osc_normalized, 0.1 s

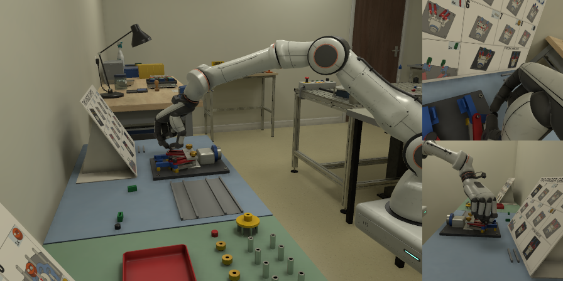R 634 -568 871, 3 2 -100, 58 -81 0, 0, tips 25 52 154, 26 81 156, 9 64 89, -15 61 79, -31 59 72. Base. Camera 853 691 1264, -28 -92 -28, -96 29 -2

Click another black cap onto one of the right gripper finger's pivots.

[-0.008, -0.001, -0.002, 0.000, 0.000, 0.000, 1.00, 0.000, 0.000, 0.000, 0.000, 0.000, 0.000, 0.000, 0.000, 0.000, 0.000, 0.000, 0.000, 0.000, 0.000, 0.000, 0.000, 0.000, 0.000]
